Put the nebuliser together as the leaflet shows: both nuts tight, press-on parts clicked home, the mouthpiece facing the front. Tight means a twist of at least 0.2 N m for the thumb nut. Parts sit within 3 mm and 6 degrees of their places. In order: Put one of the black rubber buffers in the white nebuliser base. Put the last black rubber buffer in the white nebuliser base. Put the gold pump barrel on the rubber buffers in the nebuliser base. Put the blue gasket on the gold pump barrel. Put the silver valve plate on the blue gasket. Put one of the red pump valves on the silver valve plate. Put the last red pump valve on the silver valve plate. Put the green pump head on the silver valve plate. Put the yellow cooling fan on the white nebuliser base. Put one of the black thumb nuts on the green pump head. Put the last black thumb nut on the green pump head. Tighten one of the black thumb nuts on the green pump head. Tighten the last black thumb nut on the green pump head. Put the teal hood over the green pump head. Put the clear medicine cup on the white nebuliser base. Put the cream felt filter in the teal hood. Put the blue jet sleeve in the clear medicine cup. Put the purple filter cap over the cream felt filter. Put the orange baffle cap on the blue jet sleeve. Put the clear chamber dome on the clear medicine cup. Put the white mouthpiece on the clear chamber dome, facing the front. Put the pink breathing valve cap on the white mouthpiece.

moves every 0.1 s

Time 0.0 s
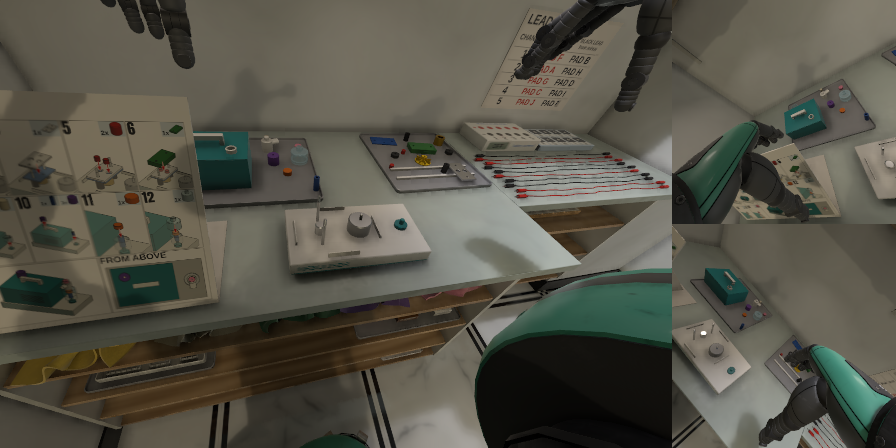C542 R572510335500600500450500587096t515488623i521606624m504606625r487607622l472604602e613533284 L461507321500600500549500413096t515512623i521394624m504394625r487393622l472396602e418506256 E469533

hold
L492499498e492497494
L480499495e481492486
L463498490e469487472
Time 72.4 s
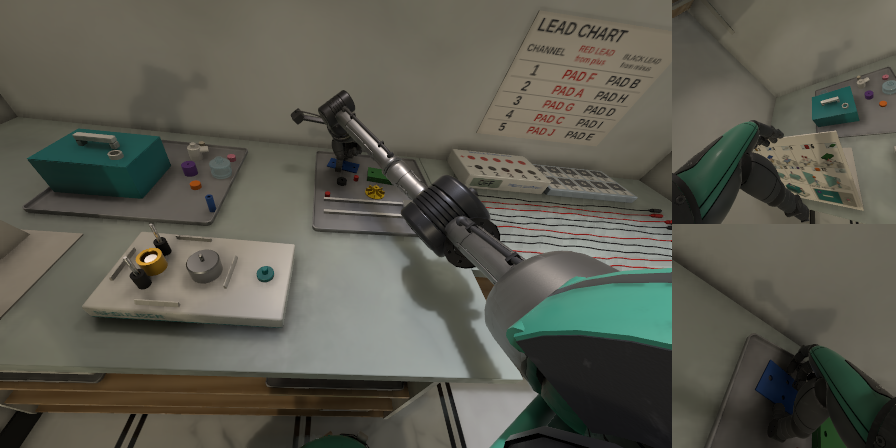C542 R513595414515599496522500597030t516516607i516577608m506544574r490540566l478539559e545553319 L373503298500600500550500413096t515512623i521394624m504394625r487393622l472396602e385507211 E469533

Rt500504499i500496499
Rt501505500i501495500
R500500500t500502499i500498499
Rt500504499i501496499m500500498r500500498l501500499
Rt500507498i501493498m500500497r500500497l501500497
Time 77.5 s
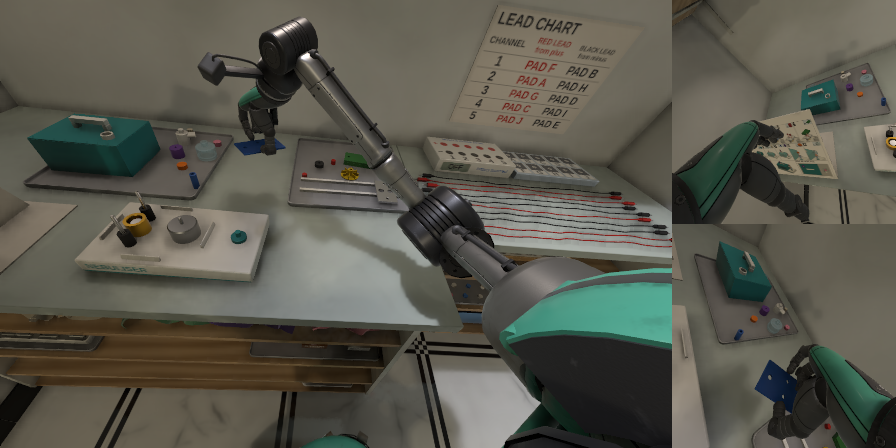C542 R463562368500600501435499576028t516518607i516577608m506545563r490542556l478542551e544557318 L373503298500600500550500413096t515512623i521394624m504394625r487393622l472396602e384507211 E469533

R462500466502484498500
R453499458503476498500
R450499454504471498500
R451498454504469498500
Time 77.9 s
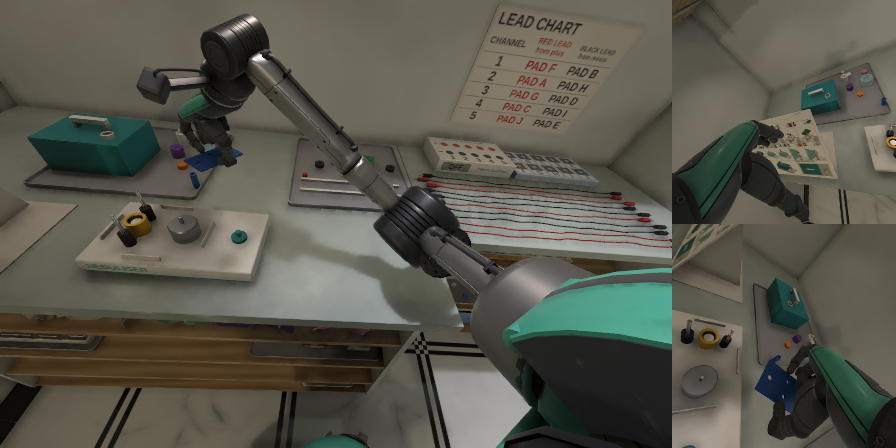C542 R444562352502600506413499550028t516518607i516577608m506545563r490542556l478542551e535557316 L373503298500600500550500413096t515512623i521394624m504394625r487393622l472396602e385507211 E469533

R451499454504468498500
R451499454505468499500
R452502455504472500500
R457506460503477500500
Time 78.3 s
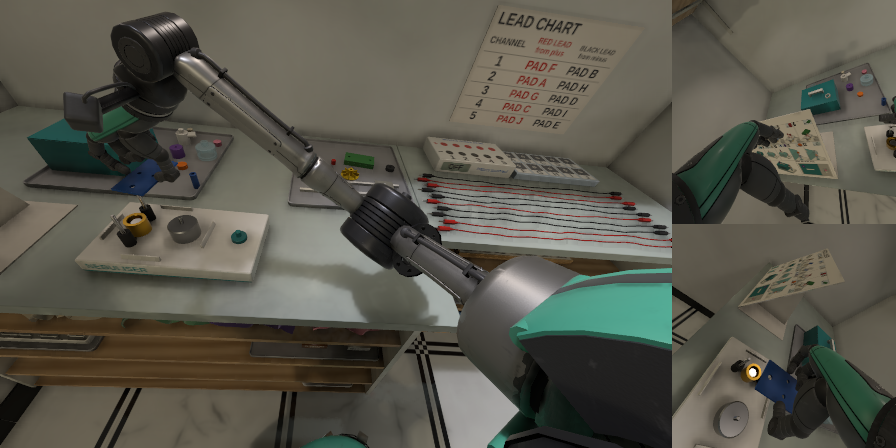C542 R424562333500599513401499510028t516518607i516577608m506545563r490542556l478542551e522555313 L373503298500600500550500413096t515512623i521394624m504394625r487393622l472396602e385507211 E469533

R471513473502486501500
R486518487501493501500
R497514497
R500506500
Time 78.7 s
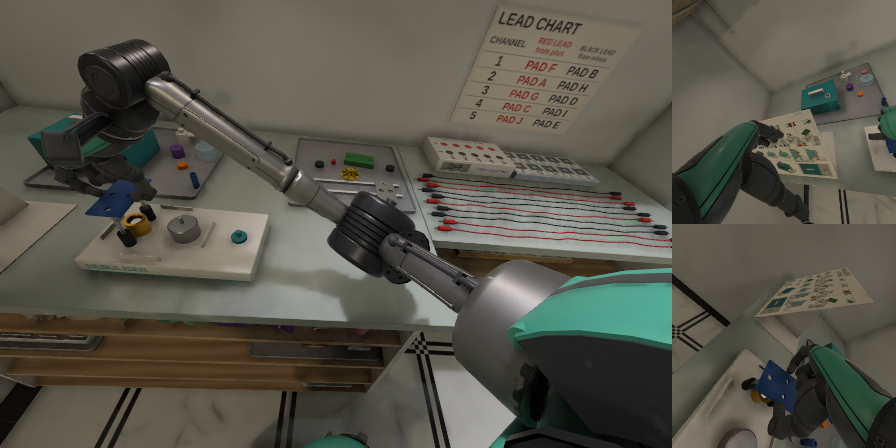C542 R419568328498599514400498500028t516518607i516577608m506545563r490542556l478542551e517557310 L373503298500600500550500413096t515512623i521394624m504394625r487393622l472396602e385507211 E469533

hold
hold
hold
hold
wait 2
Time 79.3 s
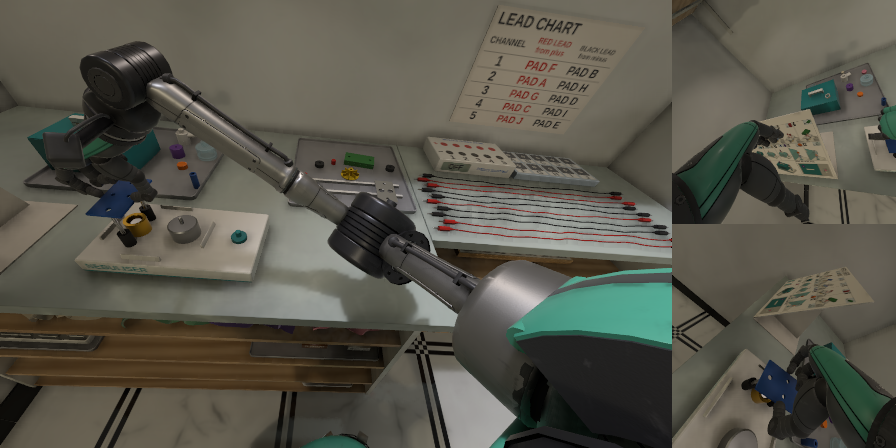C542 R419568328498599514400498500028t516518607i516577608m506545563r490542556l478542551e518557310 L373503298500600500550500413096t515512623i521394624m504394625r487393622l472396602e385507211 E469533

R500500499499499500500
R500501499497499501500
R501501500495499501500
R501501500494499502500
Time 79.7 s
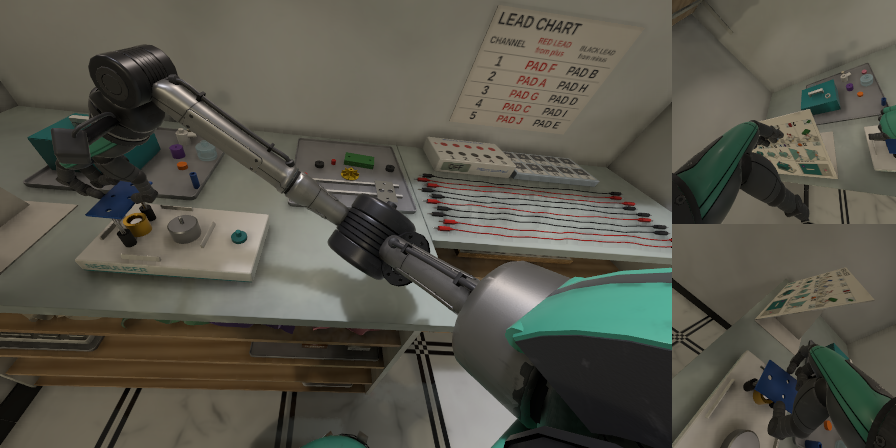C542 R419568328497599509400497499028t516518607i516577608m506545563r490542556l478542551e518557310 L373503298500600500550500413096t515512623i521394624m504394625r487393622l472396602e385507211 E469533

R500501500495499501500
R500503500
R500503500
R500504500
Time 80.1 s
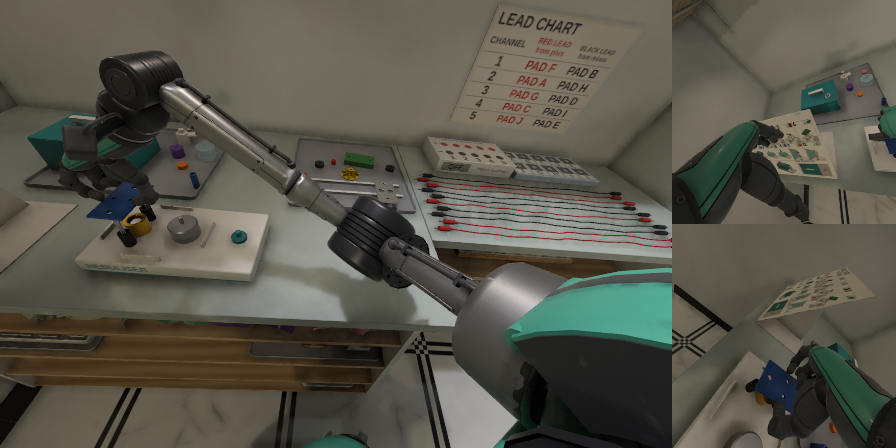C542 R419570328496600506400496499028t516518607i516577608m506545563r490542556l478542551e518558310 L373503298500600500550500413096t515512623i521394624m504394625r487393622l472396602e385507211 E469533

R500503500
R501503499
R501502499
R500503500
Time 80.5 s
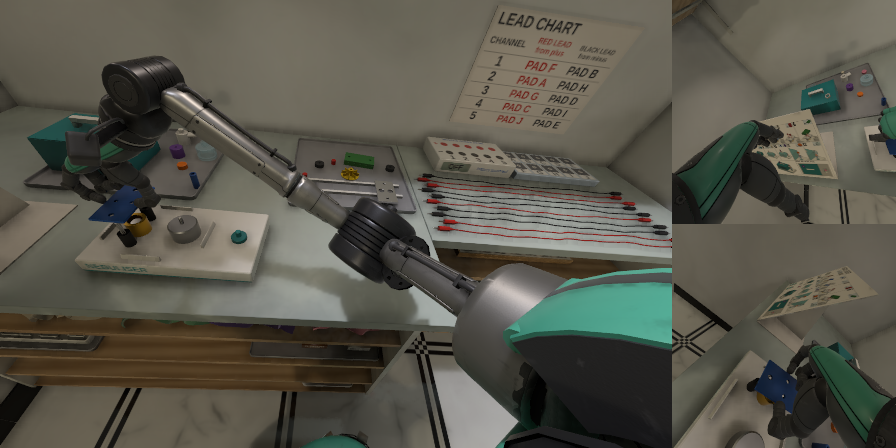C542 R419571327496600506400496499028t516518607i516577608m506545563r490542556l478542551e518559310 L373503298500600500550500413096t515512623i521394624m504394625r487393622l472396602e385507211 E469533

R500504500
R500505500
R500504500
R500505500
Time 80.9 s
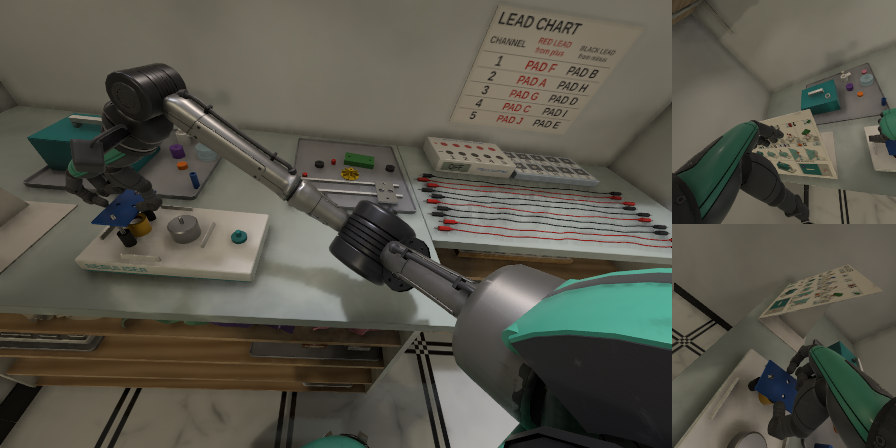C542 R418573327496600506400496499028t516518607i516577608m506545563r490542556l478542551e519560309 L373503298500600500550500413096t515512623i521394624m504394625r487393622l472396602e385507211 E469533

R500505499
R500505499
R500504500
R500499500
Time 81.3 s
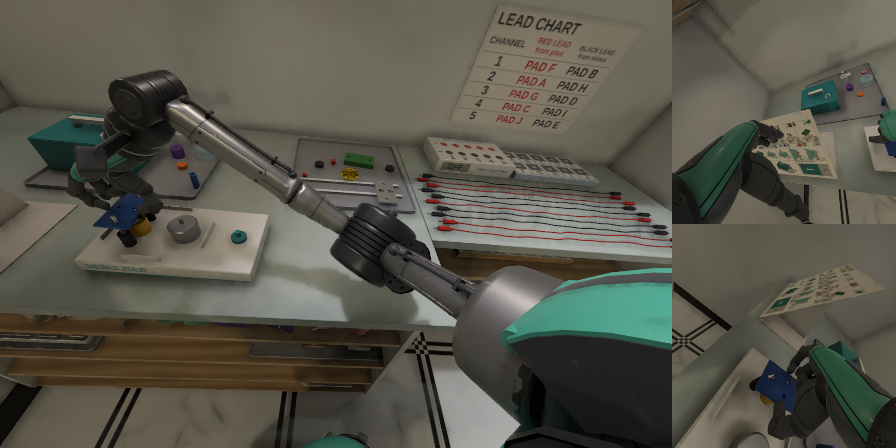C542 R418574328495600506400496499028t516518607i516577608m506545563r490542556l478542551e519560309 L373503298500600500550500413096t515512623i521394624m504394625r487393622l472396602e384507211 E469533

hold
hold
hold
hold
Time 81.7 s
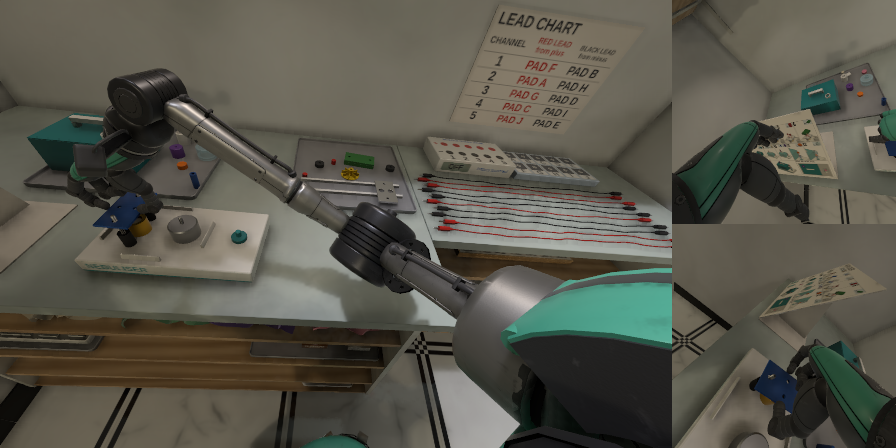C542 R418574327496600506400496499028t516518607i516577608m506545563r490542556l478542551e519560309 L373503298500600500550500413096t515512623i521394624m504394625r487393622l472396602e385507211 E469533

hold
R501500499
R501502499
R500504500
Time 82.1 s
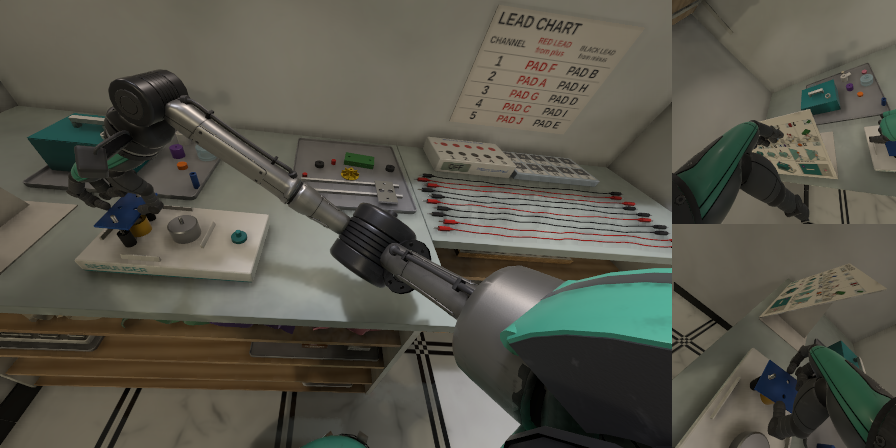C542 R419574327496600506400496499028t516518607i516577608m506545563r490542556l478542551e519560309 L373503298500600500550500413096t515512623i521394624m504394625r487393622l472396602e385507211 E469533

R500505500
R500505500
R500505500
R500505500
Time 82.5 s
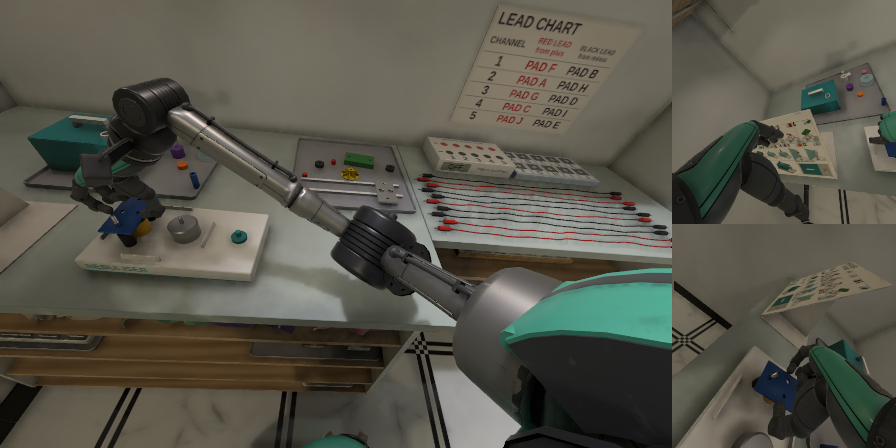C542 R418577327496600506400496499028t516518607i516577608m506545563r490542556l478542551e519561309 L373503298500600500550500413096t515512623i521394624m504394625r487393622l472396602e385507211 E469533

R500504499
R501504500
R500503500
R500503500
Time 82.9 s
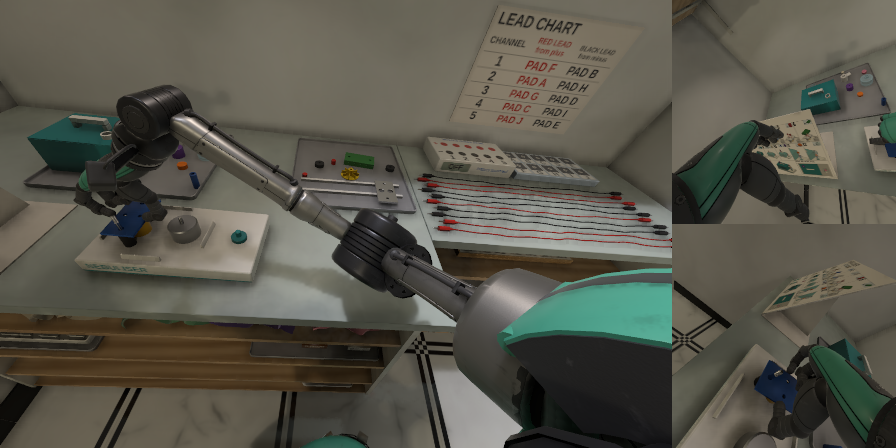C542 R418578328496600506400496499028t516518607i516577608m506545563r490542556l478542551e520562308 L373503298500600500550500413096t515512623i521394624m504394625r487393622l472396602e385507211 E469533

R500503499
R501503499
R500503500
R500503500
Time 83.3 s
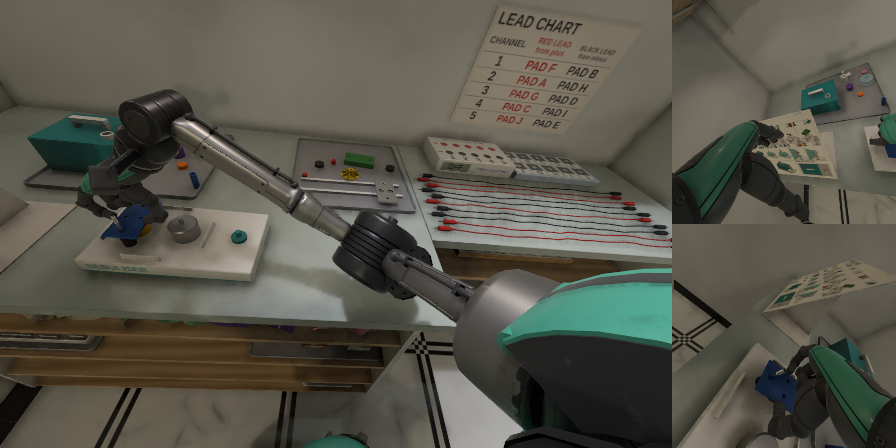C542 R418580328496600506400496499028t516518607i516577608m506545563r490542556l478542551e520563308 L373503298500600500550500413096t515512623i521394624m504394625r487393622l472396602e385507211 E469533

R500503499
R500504499
R500505500
R500500500
hold
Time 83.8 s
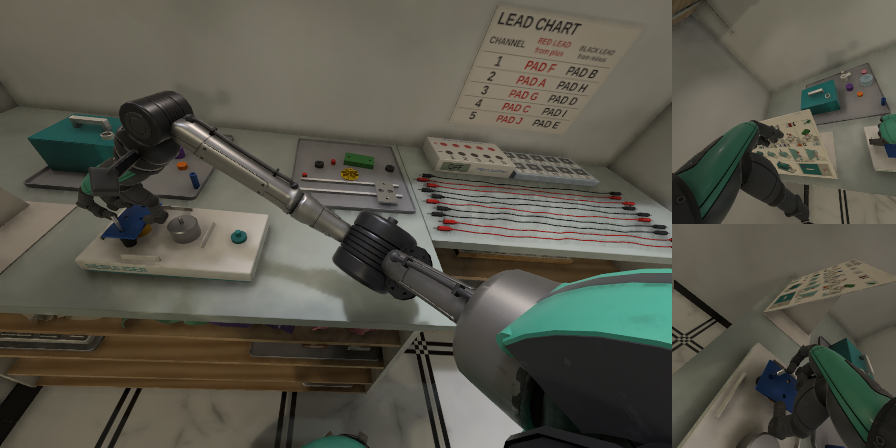C542 R418580328496600506400496499028t516518607i516577608m506545563r490542556l478542551e520563308 L373503298500600500550500413096t515512623i521394624m504394625r487393622l472396602e384507211 E469533

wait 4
Rt500503499i501495498r500501500
Rt500501500i500499500r500501500
Rt500499500i500501501r500499500
Rt499498500i499502503r500499500
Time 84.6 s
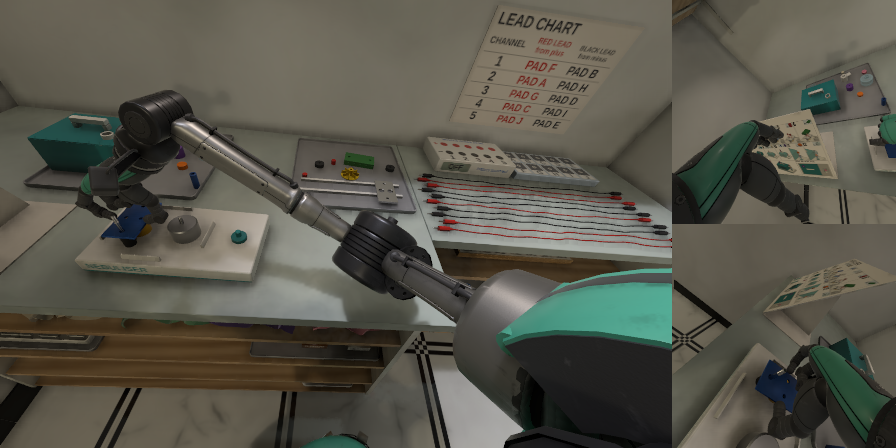C542 R418580327496600506400496499028t516518607i516577608m506545563r490543556l478542551e520563308 L373503298500600500550500413096t515512623i521394624m504394625r487393622l472396602e385507211 E469533

Rt499497501i499503504
Rt499497502i499503505
Rt499494508i500505508m500499503r500499502l500499501
Rt500493509i500504506m500499507r500499506l501498505
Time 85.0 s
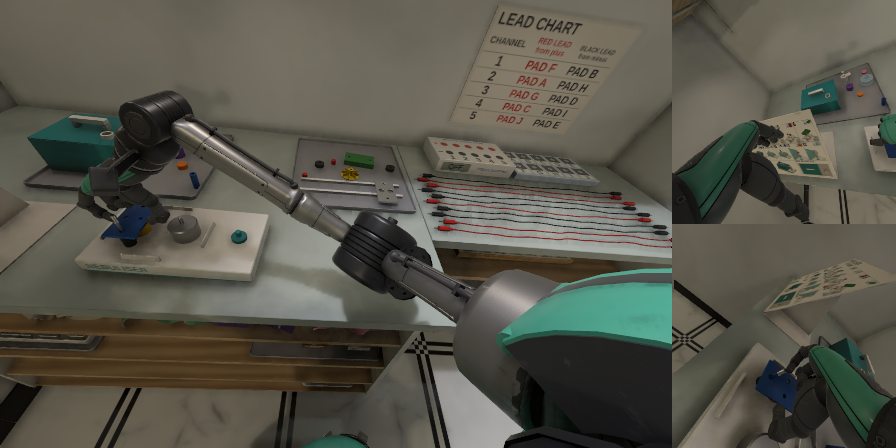C542 R418580327496600506400496499035t515514610i515582615m506544563r490542556l478542551e520563308 L373503298500600500550500413096t515512623i521394624m504394625r487393622l472396602e385507211 E469533

Ri500502502m500499508l500499504
Rm500500506l501498504
R500495499i500500499m500500505r500500502l500499504
R500482499r500500502l501499504
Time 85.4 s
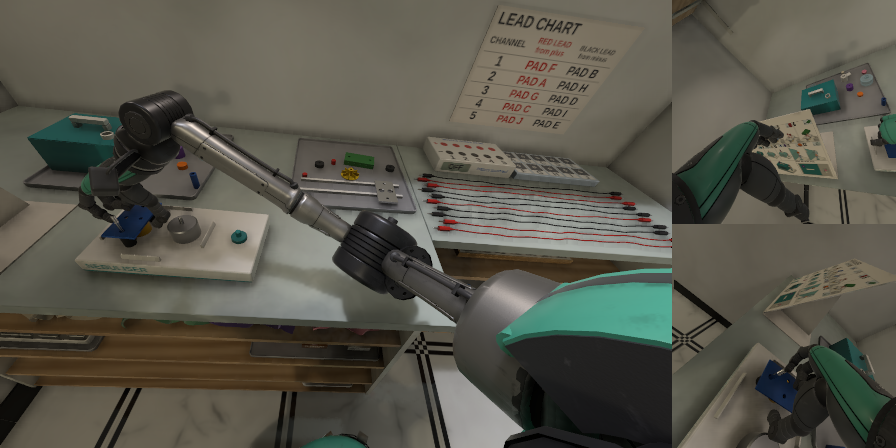C542 R418580327496600506400496499040t515509617i515584617m506544572r490541562l479539556e520563308 L373503298500600500550500413096t515512623i521394624m504394625r487393622l472396602e385507211 E469533

R503467500
R510454504m500500501r500500502e500478511
R522455510r500500502l500500501e513476517
R541475519e531489518
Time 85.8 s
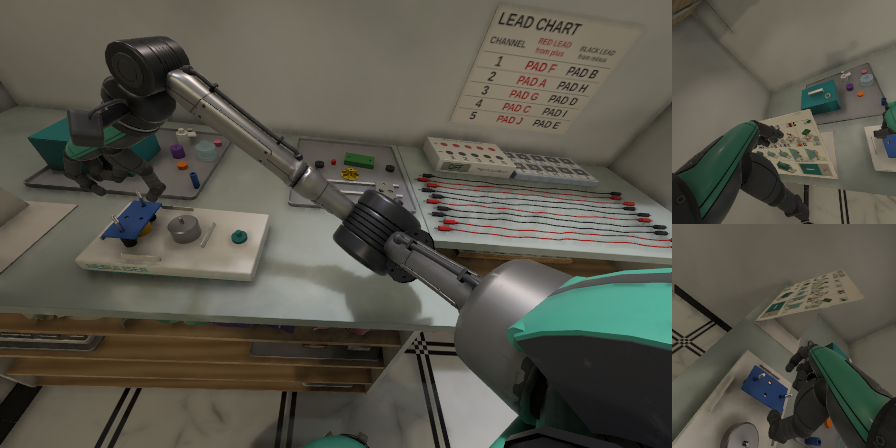C542 R423564329496600506400496499041t515508617i515584617m506543574r490541565l479539559e521555313 L373503298500600500550500413096t515512623i521394624m504394625r487393622l472396602e385507211 E469533

R557497526499500500500r500500502
R564509529498499499500
R564510529
R563511529
